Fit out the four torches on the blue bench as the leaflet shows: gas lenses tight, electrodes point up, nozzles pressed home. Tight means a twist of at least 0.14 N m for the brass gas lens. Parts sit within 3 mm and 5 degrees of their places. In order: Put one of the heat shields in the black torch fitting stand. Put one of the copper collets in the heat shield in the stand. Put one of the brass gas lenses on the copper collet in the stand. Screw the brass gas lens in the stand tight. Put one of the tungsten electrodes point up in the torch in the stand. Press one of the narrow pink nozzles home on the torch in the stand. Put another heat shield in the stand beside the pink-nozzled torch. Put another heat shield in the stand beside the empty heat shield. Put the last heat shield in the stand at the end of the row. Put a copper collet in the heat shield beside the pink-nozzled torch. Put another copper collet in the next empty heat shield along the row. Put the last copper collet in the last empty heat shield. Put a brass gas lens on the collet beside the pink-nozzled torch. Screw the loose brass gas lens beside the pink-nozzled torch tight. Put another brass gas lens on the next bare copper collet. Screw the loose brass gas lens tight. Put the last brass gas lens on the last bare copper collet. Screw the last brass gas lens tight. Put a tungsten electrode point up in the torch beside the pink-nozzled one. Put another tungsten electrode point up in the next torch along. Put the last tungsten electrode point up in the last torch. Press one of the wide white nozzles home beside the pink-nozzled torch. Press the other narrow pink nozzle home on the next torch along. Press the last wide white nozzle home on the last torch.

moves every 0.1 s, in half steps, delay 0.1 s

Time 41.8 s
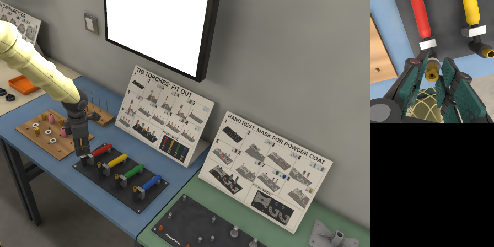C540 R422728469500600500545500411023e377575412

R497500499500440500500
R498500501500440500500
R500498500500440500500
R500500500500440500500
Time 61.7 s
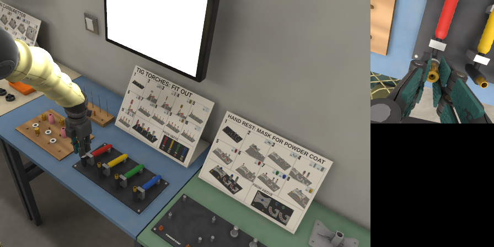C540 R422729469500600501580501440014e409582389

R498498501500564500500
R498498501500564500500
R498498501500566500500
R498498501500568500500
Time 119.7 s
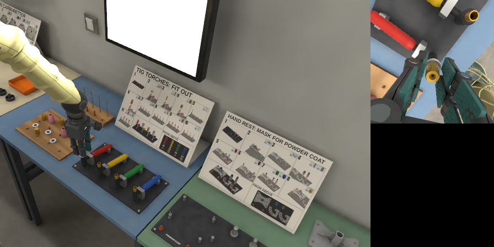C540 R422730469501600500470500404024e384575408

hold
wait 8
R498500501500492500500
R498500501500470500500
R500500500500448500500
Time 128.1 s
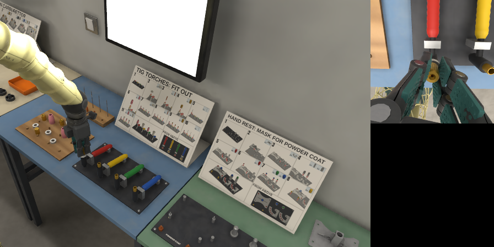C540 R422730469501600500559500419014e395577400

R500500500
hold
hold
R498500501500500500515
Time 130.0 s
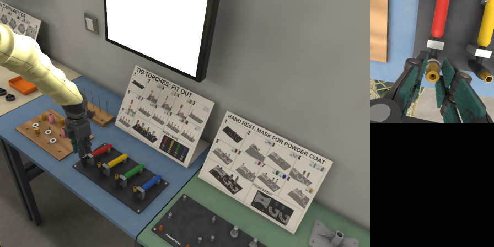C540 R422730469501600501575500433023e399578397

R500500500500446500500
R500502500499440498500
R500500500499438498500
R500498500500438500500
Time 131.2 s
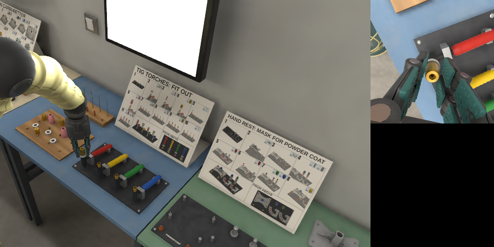C540 R422730469501600500595499532023e420588383

hold
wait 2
R500500500500500500477
hold
hold
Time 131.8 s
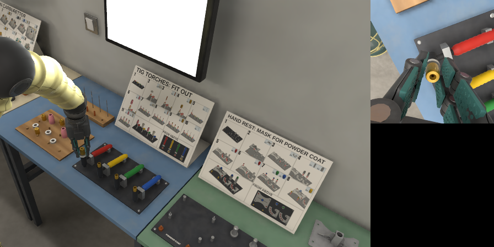C540 R422730469501600500595499531023e420588383

hold
hold
hold
hold
hold
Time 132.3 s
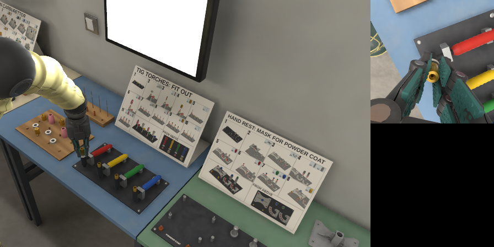C540 R422730469501600500595499531014e420588383

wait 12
R498498501500504500500
R498498501500514500500
R498498501500522500500
R498500501500494500500
hold
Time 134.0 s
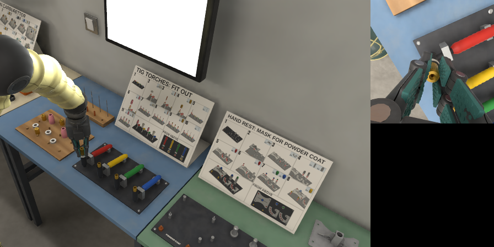C540 R422730469501600500597499524014e418587384

hold
hold
hold
R498500501500498500514
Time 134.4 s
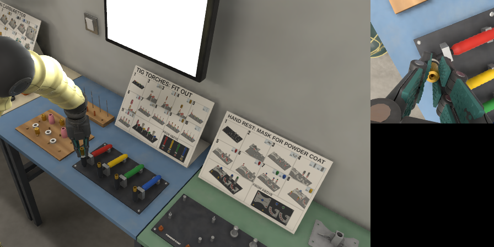C540 R422730469501600500595499530014e419588383

R498500501500498500510
hold
R500500500
hold
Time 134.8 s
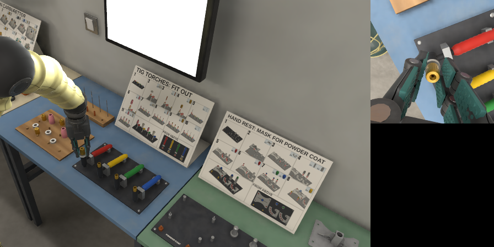C540 R422730469501600500595499531024e420588383

hold
hold
hold
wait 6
R500486500
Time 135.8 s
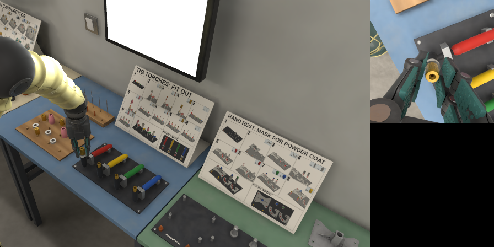C540 R422729469501600500595499531024e420588383

R498472501
R497456510500506500500
R494450524500514500500
R488460547500524500500e474486527
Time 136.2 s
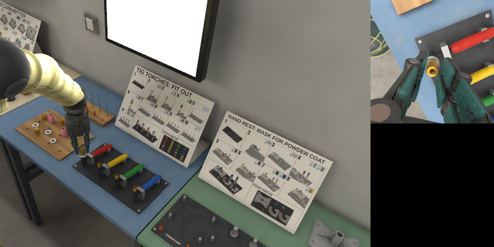C540 R422724470501600500596499529024e418586380

R484476569500532500500
R481490580500536500500
R483496584500536500504
R484498581500536500500
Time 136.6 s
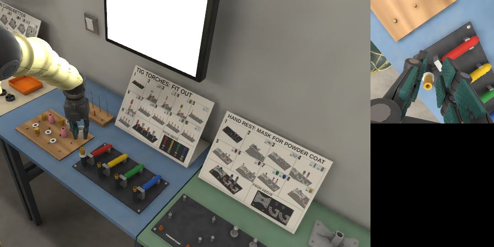C540 R419718484501600500600499507024e411583391

R487502582502536499497
R489506583502536499500e475510578
R492506585503538501500
R496508583503536501500
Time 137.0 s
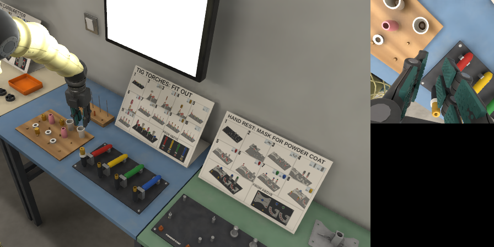C540 R416718502501600500598499479025e403584410

R497508582502536499500
R497506576502534499500
R495504566502530499500
R497504555502524499500
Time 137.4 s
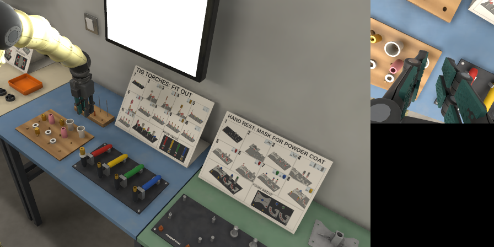C540 R415720520501600500588499453025e397588426

R498504546502516499504
R498504533500508500500
R499502524
R501500513502500499497
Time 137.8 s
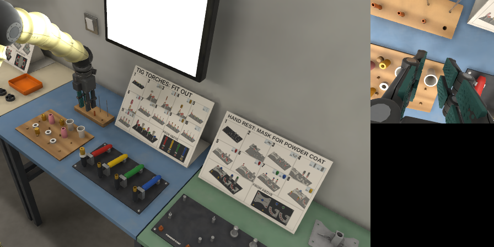C540 R414721530501600500581499442029e393591436

hold
hold
hold
hold
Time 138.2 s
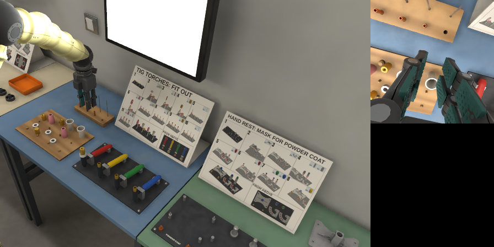C540 R415721532501600500581499442026e393592437

hold
R505500509
R515500518498500501503
R525500527498500501503
R533498535497500499495
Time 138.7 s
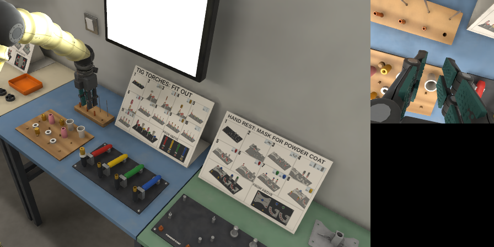C540 R416721533501600500581499442029e394593438

R541498544497500499500
R546498553497500499497
R546500553496500500500e526544539
R543502550
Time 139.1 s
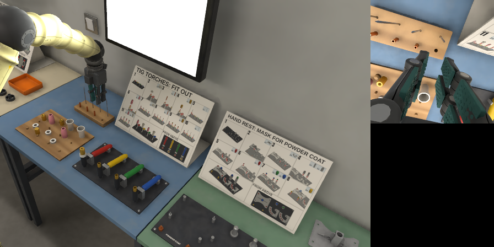C540 R425720543501600498581498442023e398600445

R537510539
R500500500500500500500
hold
hold
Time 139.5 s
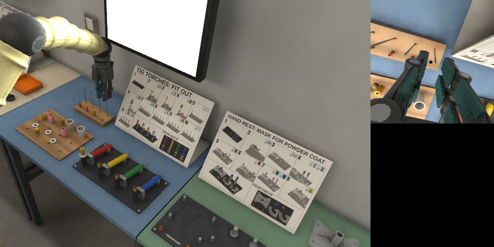C540 R429721548501600496581497442023e401605449

hold
hold
R500500500502500499503
R503504503505500496503
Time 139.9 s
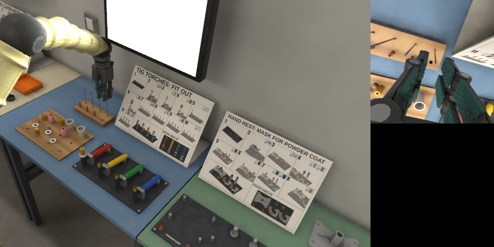C540 R429721548501600496582497442023e401605449

R507508506512500491503
R511514511518498486496
R514516514523498482500
R511516511523500482500
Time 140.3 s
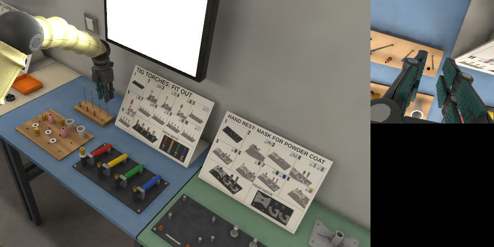C540 R431723550507600504582497442025e399603449

R507516506520500486500
R503514503517498487500
R503510501512498491500
R500506500
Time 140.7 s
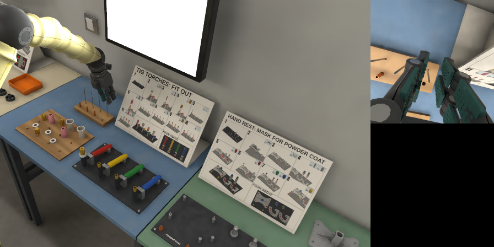C540 R433726552517597519582496443022e393600448

hold
hold
hold
R500500500502500499478
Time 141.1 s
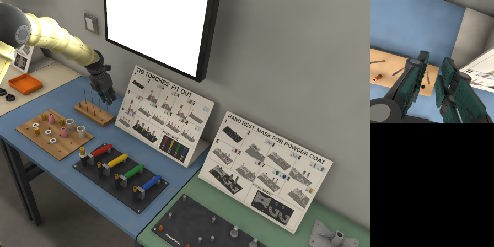C540 R433727552519596521582496443022e392599448

R500500500
hold
hold
hold
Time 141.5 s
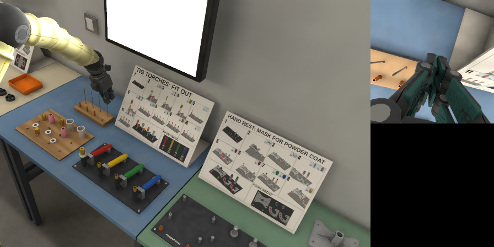C540 R433727552519596522582497443002e392599448

hold
R500492500
R498484501
R498476501
R498472501
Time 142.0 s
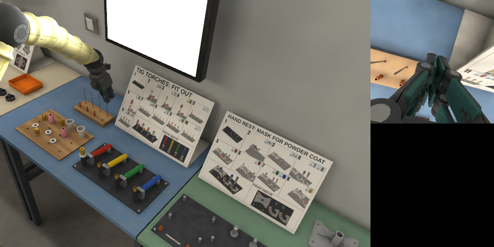C540 R433725552519596522582497443002e392598448

R499468503
R498468501
R496474491
R493478477
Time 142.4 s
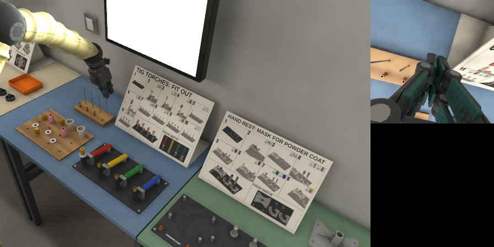C540 R433719552519596522582497443002e391596445

R490474459
R487472443
R483470429e490458440
R482470421
